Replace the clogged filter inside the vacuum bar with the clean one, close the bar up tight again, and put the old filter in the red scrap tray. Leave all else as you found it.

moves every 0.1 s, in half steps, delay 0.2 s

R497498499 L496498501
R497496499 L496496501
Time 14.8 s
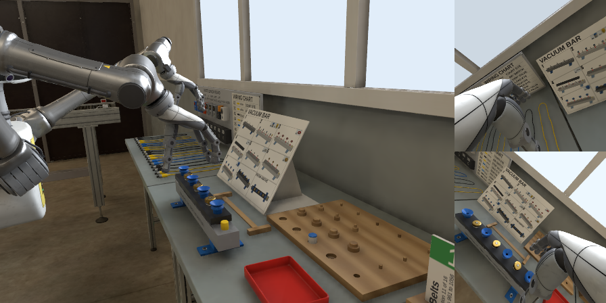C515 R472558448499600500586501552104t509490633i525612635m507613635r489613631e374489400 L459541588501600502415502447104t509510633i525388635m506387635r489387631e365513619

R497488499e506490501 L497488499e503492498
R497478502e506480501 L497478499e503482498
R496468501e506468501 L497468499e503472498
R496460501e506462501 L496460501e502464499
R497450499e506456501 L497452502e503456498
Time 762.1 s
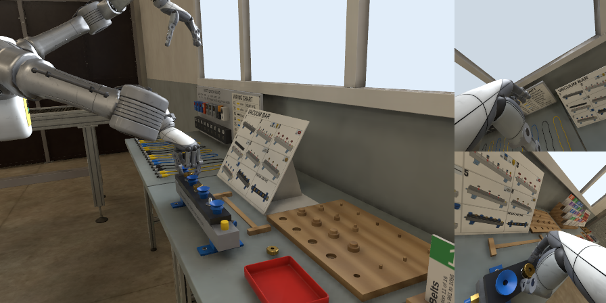C515 R464583507499600500586501449022t514524634i517577635m507546575r489544567e449524432 L459479588501600502415502447104t509510633i525388635m506387635r489387631e365449619

R497498499500494500500r500500503
R496498501500480500500i500499500
R496498501500464500500
R496498501500448500500
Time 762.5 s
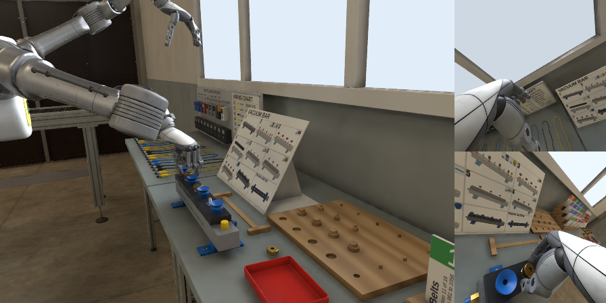C515 R464583507499600500589501454022t514525634i517577635m507547580r489543571e449523431 L459479588501600502415502447104t509510633i525388635m506387635r489387631e365449619

R497498499500434500500
R496498498502420499500m500500501e479448432
R497498499502410499500
R497496499503406501500
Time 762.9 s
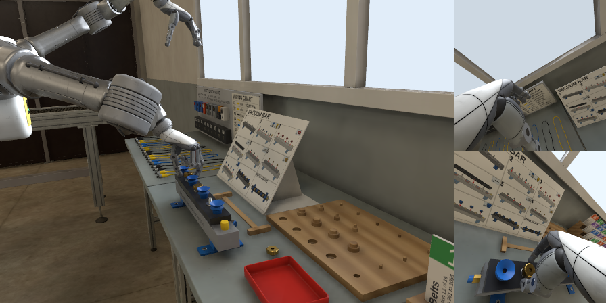C515 R464583507499600499600501497021t514525634i517577635m507547580r489543571e447516420 L459479588501600502415502447104t509510633i525388635m506387635r489387631e365449619

R497496499503404501500
R497496499503404501500e470434446
R497496499503410501500
R497496499504420502500
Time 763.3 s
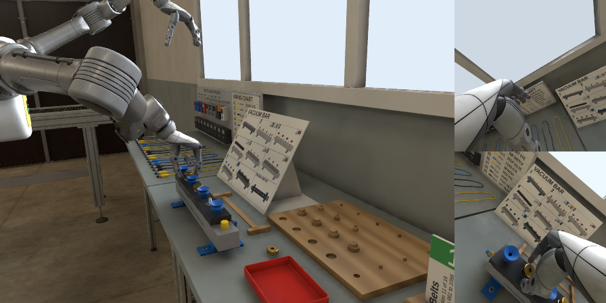C515 R464583507500600498580501559021t514525634i517577635m507547580r489543571e440504407 L459479588501600502415502447104t509510633i525388635m506387635r489387631e365449619

R497498499504432502500
R498498501503446501500
R498496501503464501500
R497496499501482502500
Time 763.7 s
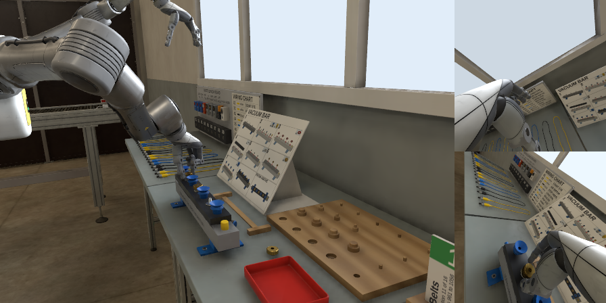C515 R463583507501600499542501591021t514525634i517577635m507547580r489543571e439495405 L459479588501600502415502447104t509510633i525388635m506387635r489387631e365449619

hold
hold
hold
Rt500503500i499499500
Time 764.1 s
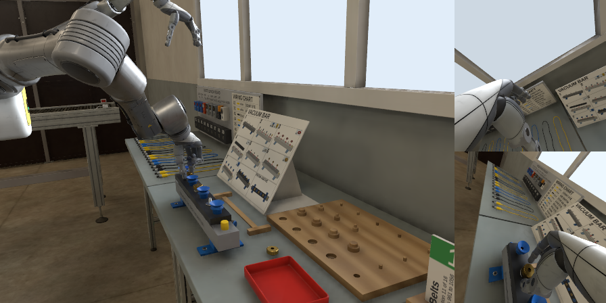C515 R463583507500600499535501594021t514525634i517577635m507547580r489543571e439492405 L459479588501600502415502447104t509510633i525388635m506387635r489387631e365449619

Rt501505500i500496500
Rt501505500i500496500
Rt501505500i500496500
Rt500499500i500496500
Rt500499500i500496500
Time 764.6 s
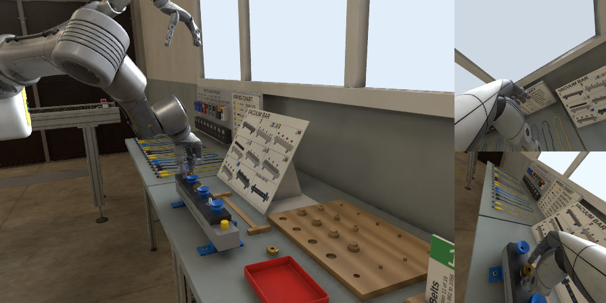C515 R463583506500600499535501594016t515528634i517573635m507547580r489543571e439492405 L459479588501600502415502447104t509510633i525388635m506387635r489387631e365449619

Ri500496500
Ri500496500
R498498501499506498500t501503500i500499500
R497498499499518498500t501507499i501496499m500500499r500500499
R497500499500534500500t501512497i501492497m500500496r500500497
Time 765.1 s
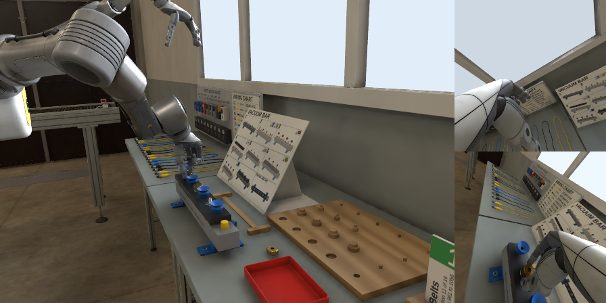C515 R464583507500600499535501594015t515527635i517569636m507547580r489543571e439493405 L459479588501600502415502447104t509510633i525388635m506387635r489387631e365449619

R496498501500552500500t501513497i501489497
R496498501500568500500t501511497m500500496r500500497e506544508
R497498502500580500500t501511497m500500497r500500497
R497498502499588498500t501511498i502488497m500500497r500500497
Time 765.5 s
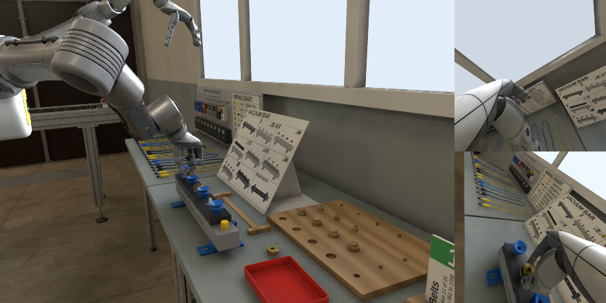C515 R464583506499600499560501580012t515530634i517569635m507547577r489543568e439499404 L459479588501600502415502447104t509510633i525388635m506387635r489387631e365449619

R495498503499594498500t501511498m500500497r500500497
R495498503499596498500t501511498m500500497r500501497e536566573
R495500503497594499500t500511497m500500497r500501497
R495500503497588499500t500511497m500500497r500501497
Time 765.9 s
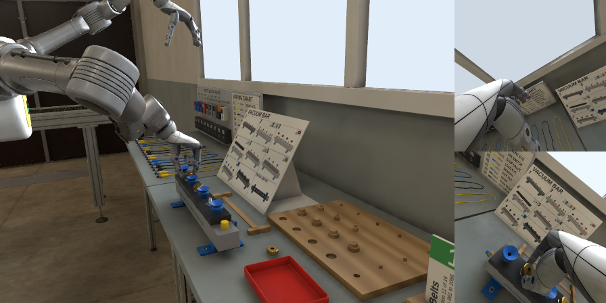C515 R464583507499600500596501529012t515530634i517569635m507547573r489543565e443512413 L459479588501600502415502447104t509510633i525388635m506387635r489387631e365449619

R495498503497580499500t500511497i501489497m500500497r500501498e527552581
R495498503497570499500t500511497m500501497
R495498503496554501500t500510498r500502499e522514560
R497498502496536501500t500510498e519494545
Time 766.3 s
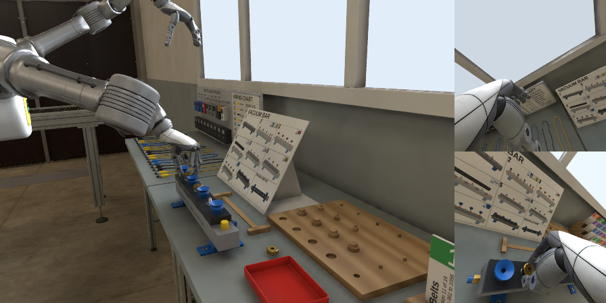C515 R464583507499600501595501470012t515530634i517569636m507548569r489545561e448522427 L459479588501600502415502447104t509510633i525388635m506387635r489387631e365449619

R497498502497518499500t500510498
Rt500510497i502488496
Rt500510497i502489496
Rt500510497
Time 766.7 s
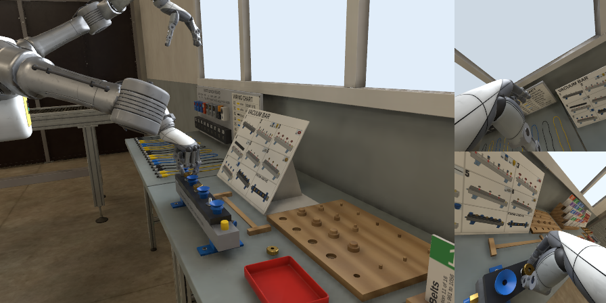C515 R464583507500600500586500449012t515531634i516569636m507548568r489547560e450521432 L459479588501600502415502447104t509510633i525388635m506387635r489387631e365449619

Rt500506499i501493499
Rt500501500i500499500
Rt500499500i500500501
Ri500500499
Rt500499500i500500499
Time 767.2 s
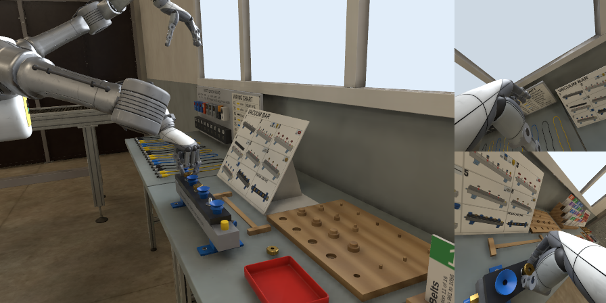C515 R464583507500600500586500449013t515530634i516571636m507548568r489547560e450521432 L459479588501600502415502447104t509510633i525388635m506387635r489387631e365449619

Rt500498500i500500499
Rt499496500i500503500
Rt499495500i500506500m500499505r500498504
Rm500498508r500497507
Ri500503500m500498508r500497507
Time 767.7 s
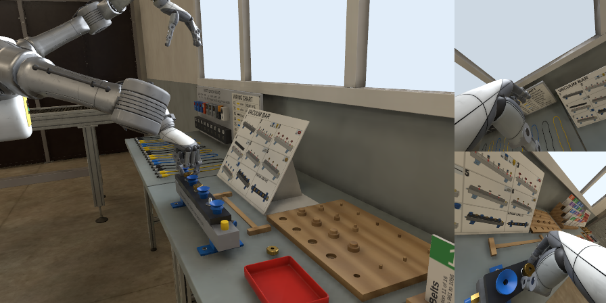C515 R464583507499600500586501449018t515527634i516573635m507548568r489547561e450521432 L459479588501600502415502447104t509510633i525388635m506387635r489387631e365449619

R497498499500494500500m499500507r500499506
R497498499500482500500i500499500r500500504
R497496499500466500500
R497498499500448500500m500500502e492468460
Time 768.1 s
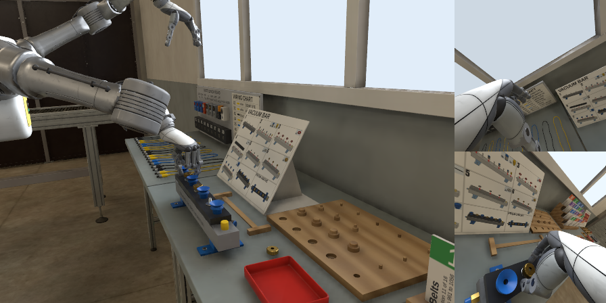C515 R464583507499600500588501452022t514524634i516578635m507546578r489543569e450520431 L459479588501600502415502447104t509510633i525388635m506387635r489387631e365449619

R497498499500432500500r500500501
R497496499502420499500
R497496499502412499500
R497498499503406501500e467440423
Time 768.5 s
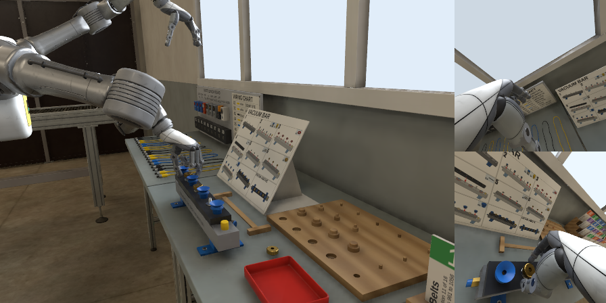C515 R464583507499600499599501489021t514524634i516577635m507546580r489544571e447513421 L459479588501600502415502447104t509510633i525388635m506387635r489387631e365449619

R496498498503402501500
R497496499503404501500
R497496499503410501500
R499496498503420501500e488448482 Le504504499
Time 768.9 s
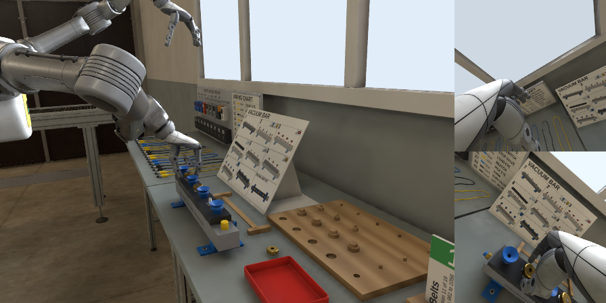C515 R463583507500600498585501553021t514524634i516577635m507546580r489544571e441502408 L459479588501600502415502447104t509510633i525388635m506387635r489387631e365450619

R499498498503432501500
R498496501503448501500
R496496501501464502500
R497494499501482502500
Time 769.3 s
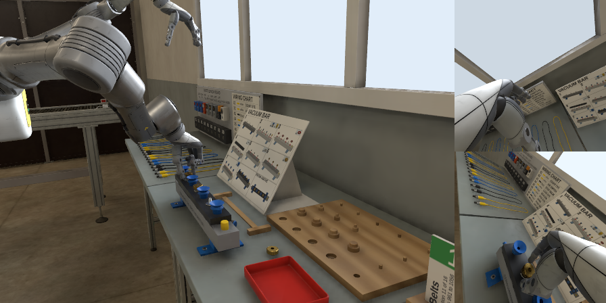C515 R463583507501600499546501589021t514524634i516577635m507546580r489544571e439493405 L459479588501600502415502447104t509510633i525388635m506387635r489387631e365450619

R497496499
hold
hold
Rt501503500i500498500
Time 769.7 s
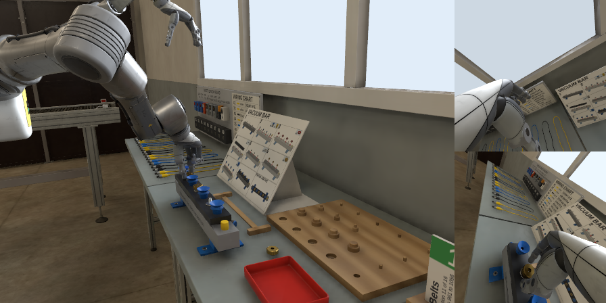C515 R463583506500600499535501594021t514524634i516577635m507546580r489544571e439491406 L459479588501600502415502447104t509510633i525388635m506387635r489387631e365450619

Rt501505500i500496500
hold
Rt501504500i500496500
Rt500499500i500496500
Ri500496500
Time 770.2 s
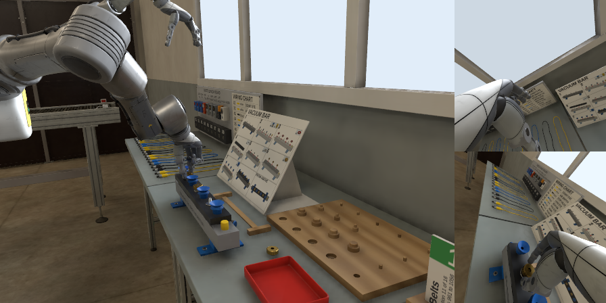C515 R463583506500600499535501594016t515528634i517573635m507546580r489544571e439491406 L459479588501600502415502447104t509510633i525388635m506387635r489387631e365450619

Ri500496500
Ri500495500
R498498501500504500500t500501500i500499500
R497498499500518500500t500506499i500496498m500500499r500500499
R496500501500536500500t500507499i500495498m500500497r500500497
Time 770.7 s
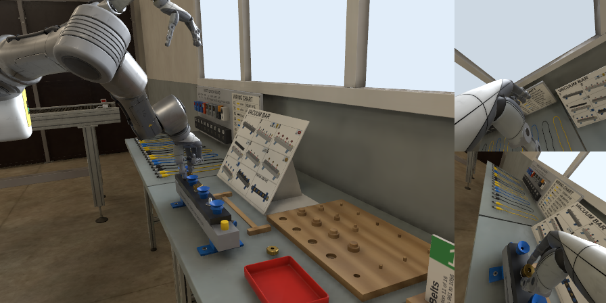C515 R463583507500600499536501593015t515527634i517569636m507547580r489544571e440491406 L459479588501600502415502447104t509510633i525388635m506387635r489387631e365450619

R496498501499552498500t500507499i500494498m500500496
R497498499499566498500t500506498i501493498r500500497
R497498499499580498500t500507498i501492498m500500497r500500497
R498498501499590498500t500508498i502490497m500500497r500500497e526554541
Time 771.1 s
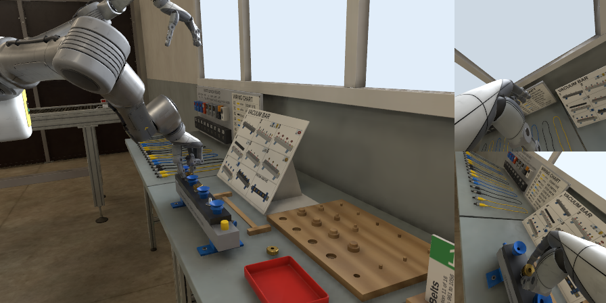C515 R463583507499600499565501576012t515530634i516569635m507547577r489544568e439498405 L459479588501600502415502447104t509510633i525388635m506387635r489387631e365450619

R497498502499596498500t500508498i502489497m500500497r500500497
R496498501499596498500t500508498i501489497m500500497r500501497
R496498501499594498500t500509498m500500497r500501497e537560579
R494498502497588499500t500509498m500500497r500501497
